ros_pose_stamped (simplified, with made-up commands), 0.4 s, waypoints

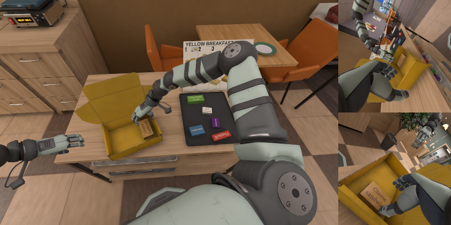R 493 -73 847, 0 0 -100, 4 100 0, 63, tips 12 1 105, 18 77 106, 3 77 106, -11 77 102. L 450 220 913, 26 -17 -95, 0 99 -17, 48, tips 13 -9 105, 18 -69 105, 3 -70 105, -10 -70 102. Base. Head -25 55. Camera 120 -29 1430, 52 -24 -82, -42 -91 0
right_pose: {position: {x: 0.4933, y: -0.0732, z: 0.8469}, orientation: {x: 0.020, y: 1.000, z: 0.001, w: 0.002}}
right_gripper: {position: 0.0632}
right_thumb: {thumb_x: 0.0124, thumb_y: 0.0012, thumb_z: 0.1048}
right_index: {index_x: 0.0176, index_y: 0.0769, index_z: 0.1055}
right_middle: {middle_x: 0.0031, middle_y: 0.0772, middle_z: 0.1055}
right_ring: {ring_x: -0.0106, ring_y: 0.0774, ring_z: 0.1023}
left_pose: {position: {x: 0.4496, y: 0.2203, z: 0.9131}, orientation: {x: -0.012, y: 0.988, z: -0.085, w: 0.130}}
left_gripper: {position: 0.0483}
left_thumb: {thumb_x: 0.0126, thumb_y: -0.0086, thumb_z: 0.1049}
left_index: {index_x: 0.0176, index_y: -0.0695, index_z: 0.1052}
left_middle: {middle_x: 0.0033, middle_y: -0.0695, middle_z: 0.1052}
left_ring: {ring_x: -0.0103, ring_y: -0.0700, ring_z: 0.1019}
base: {forward: 0.0000, left: 0.0000, turn_left: 0.000}
head: {pan: -0.435, tilt: 0.960}

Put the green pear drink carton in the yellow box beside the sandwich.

right_pose: {position: {x: 0.4970, y: -0.1242, z: 0.8688}, orientation: {x: 0.159, y: 0.987, z: 0.001, w: -0.001}}
right_gripper: {position: 0.0634}
right_thumb: {thumb_x: 0.0125, thumb_y: 0.0008, thumb_z: 0.1043}
right_ring: {ring_x: -0.0105, ring_y: 0.0773, ring_z: 0.1023}
left_pose: {position: {x: 0.4499, y: 0.2197, z: 0.9131}, orientation: {x: -0.012, y: 0.988, z: -0.085, w: 0.130}}
left_thumb: {thumb_x: 0.0127, thumb_y: -0.0083, thumb_z: 0.1049}
left_index: {index_x: 0.0176, index_y: -0.0697, index_z: 0.1052}
left_middle: {middle_x: 0.0033, middle_y: -0.0697, middle_z: 0.1052}
left_ring: {ring_x: -0.0102, ring_y: -0.0701, ring_z: 0.1019}
